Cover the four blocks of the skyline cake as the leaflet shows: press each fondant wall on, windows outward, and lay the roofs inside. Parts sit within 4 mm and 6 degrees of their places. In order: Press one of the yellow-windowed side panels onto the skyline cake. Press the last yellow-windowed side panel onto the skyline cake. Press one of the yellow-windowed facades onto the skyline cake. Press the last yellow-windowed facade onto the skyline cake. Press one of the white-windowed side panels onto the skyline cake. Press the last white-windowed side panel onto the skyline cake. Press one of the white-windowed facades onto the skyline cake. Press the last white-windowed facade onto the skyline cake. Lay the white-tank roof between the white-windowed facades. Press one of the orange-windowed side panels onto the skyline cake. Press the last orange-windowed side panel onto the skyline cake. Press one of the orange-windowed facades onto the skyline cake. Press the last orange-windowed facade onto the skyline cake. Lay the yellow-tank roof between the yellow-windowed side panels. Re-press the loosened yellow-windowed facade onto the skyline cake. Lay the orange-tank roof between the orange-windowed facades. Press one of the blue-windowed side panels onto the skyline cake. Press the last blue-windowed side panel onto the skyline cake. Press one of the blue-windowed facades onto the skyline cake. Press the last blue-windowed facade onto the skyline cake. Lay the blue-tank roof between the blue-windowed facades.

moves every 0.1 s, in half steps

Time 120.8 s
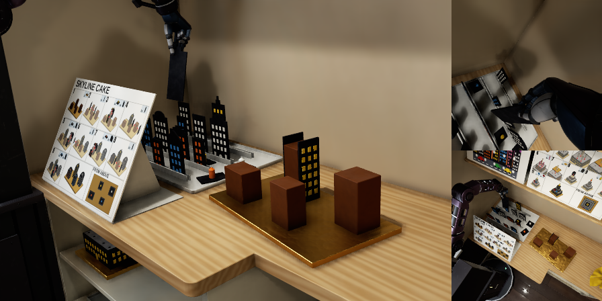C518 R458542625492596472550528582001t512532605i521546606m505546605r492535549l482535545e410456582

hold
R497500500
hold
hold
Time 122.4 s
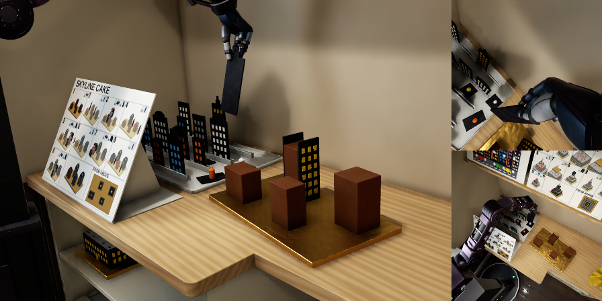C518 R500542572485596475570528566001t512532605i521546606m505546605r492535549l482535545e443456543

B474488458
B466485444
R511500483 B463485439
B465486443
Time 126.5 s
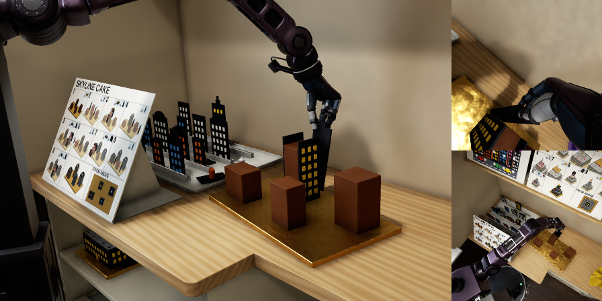C518 R545579531485594471584528546001t512532605i521546606m505546605r492535549l482535545e484488519

R483494491
R476494487
R474496485
R476500487
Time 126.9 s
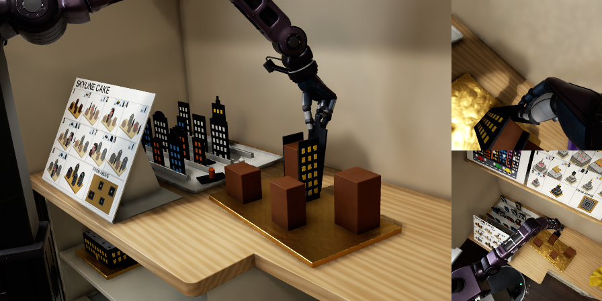C518 R542578529485595471584527546001t512532605i521546606m505545605r492535549l482535545e483485518

R478504488
R485508493
R492512497
R496512499
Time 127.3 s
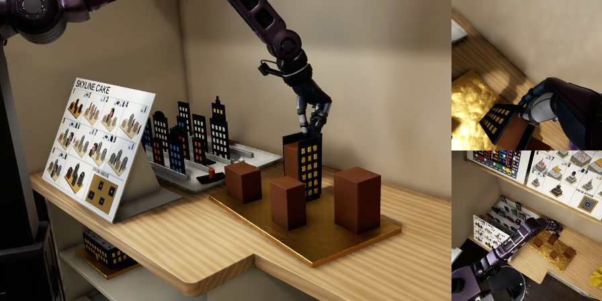C518 R539580527485595471584527546001t512532605i521546606m505545605r492535549l482535545e483484518

R496510499
hold
hold
hold
hold
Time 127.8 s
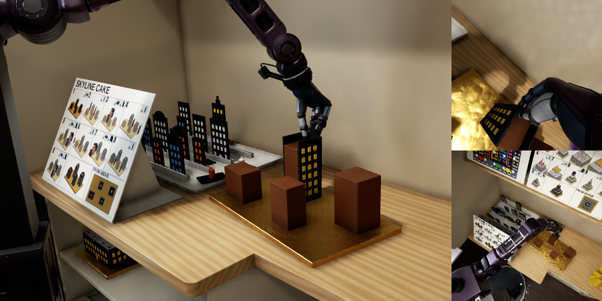C518 R539582527485594471584528546001t512532605i521546606m505545605r492535549l482535545e483485518

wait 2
R498494502498500500500
R498492502496500499500
R498490502e495502517
hold
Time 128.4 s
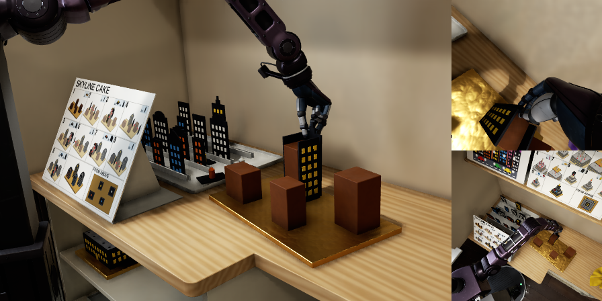C518 R539581527485594469584528546001t512532605i521546606m505545605r492535549l482535545e483484519

R498498500
R498504500
R500506500
R500504500
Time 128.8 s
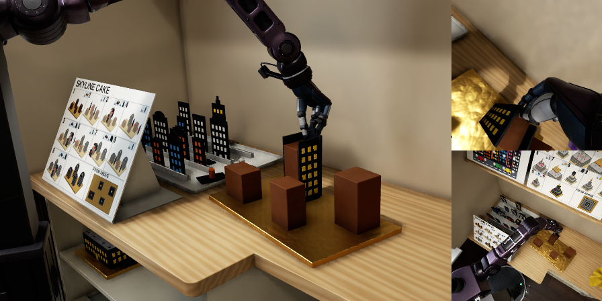C518 R540581527485594469584528546001t512532605i521546606m505545605r492535549l482535545e483485520

hold
hold
R496498499
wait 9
R494498497498500498500
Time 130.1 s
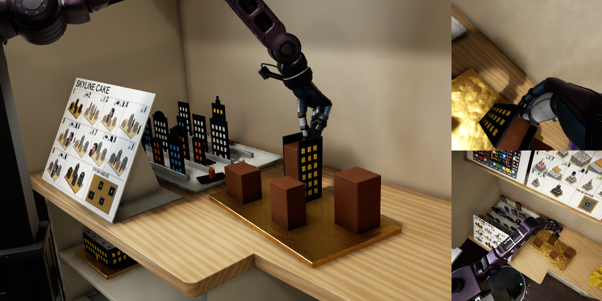C518 R540582527485594469584528546001t512532605i521546606m505545605r492535549l482535545e483485520

R492498497
R492498497
R492498497
R492498497
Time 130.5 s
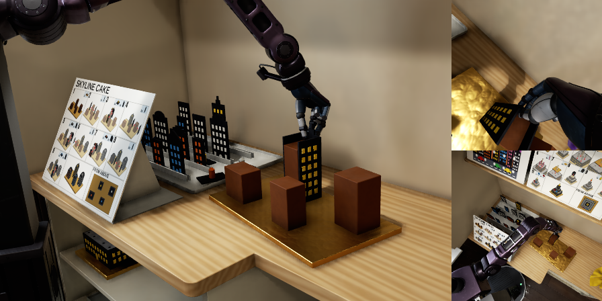C518 R539582527486594469585528546001t512532605i521546606m505545605r492535549l482535545e482485520

R492498497
R492498497
R491498496i498496498m500497498
hold
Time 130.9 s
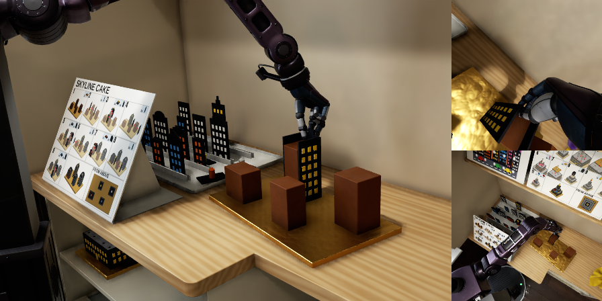C518 R538582527487594469585527546001t512533605i521547606m505546605r492535549l482535545e482484520

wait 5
R494500497t500503499i500497499m500497499
Rt500499500i500499500m500499500
Rt500498500i500502500m500502500
Rt500497500i500503500m500503500
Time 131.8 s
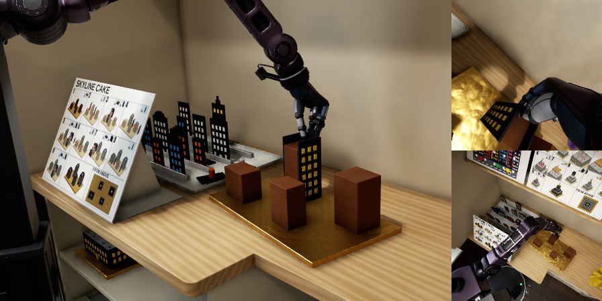C518 R538581526487594469585527546004t512532605i520549606m506549606r492535549l482535545e482484520

Rt500498500
hold
Rt500497500i499503500m500503500
hold
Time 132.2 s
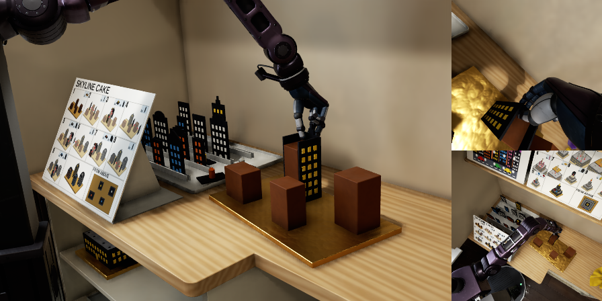C518 R538582526486594469585528546009t512530605i520552606m506551606r492535549l482535545e482484520

hold
Rt500498500i500499500m500499500r500499502l500500501
Rt500496500i500501500m500501500r500499504
Rl501498503
Rr500500504l501498503
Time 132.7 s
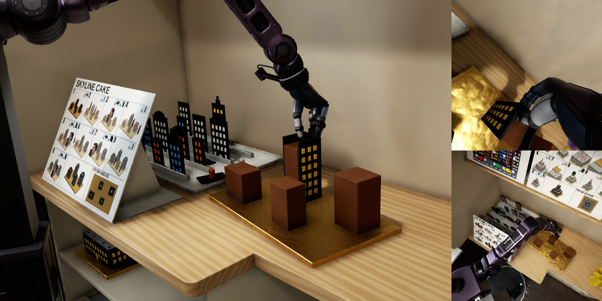C518 R538582526486594469585528546016t512525605i520554606m506553606r492534552l482534546e482484520

Rr500500502l500500502
Rt501496500i500503500m499504500r500500502l500500502
hold
hold
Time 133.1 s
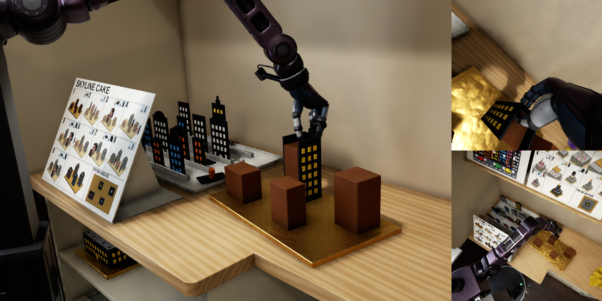C518 R538582526486594469585528546020t512523605i519556606m505556606r492534555l482533549e482484520

Rl500500501
hold
hold
Rr500499501
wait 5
R496476499
R498452498t500501500i500499500m500499500r500501500
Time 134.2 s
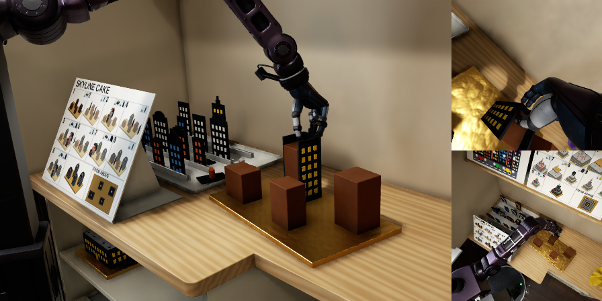C518 R538581526486594468585528546024t513521605i520557606m505558606r492533556l482533550e482483520

R498430500
R498424498
R498424500505504497500
R498434500511508494500
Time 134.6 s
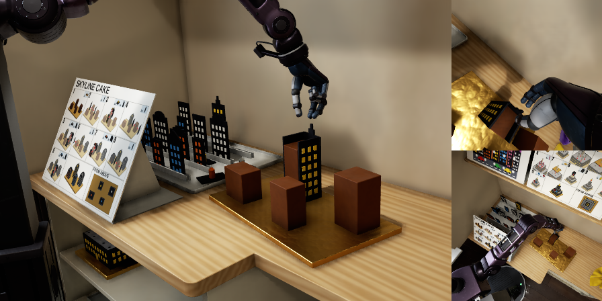C518 R538567526487594470585526545022t513522605i519556606m505557606r492534556l482533550e478473519

R500452502516514493500
R503470505518516491500
R510484512518518489500
R517492519519516487500
